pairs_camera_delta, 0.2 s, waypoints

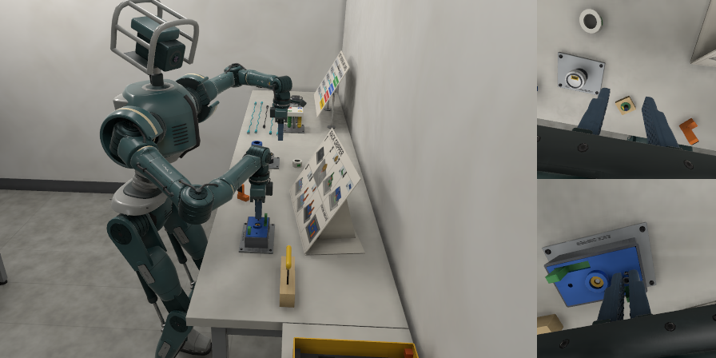R -33 114 1504, -2 89 45, 5 -45 89, 8. L 49 -178 1849, -2 89 45, -4 45 -89, 42. Base. Camera 851, 2 -89 -45

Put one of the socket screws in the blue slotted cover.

R: position x=+0 y=+7 z=+3 rotation rx=+0.0 ry=-0.3 rz=+0.0 grip=-8 | L: position x=+0 y=+0 z=-1 rotation rx=-0.2 ry=+0.7 rz=-0.2 | base forward=+0 left=+0 turn_left=+0.0
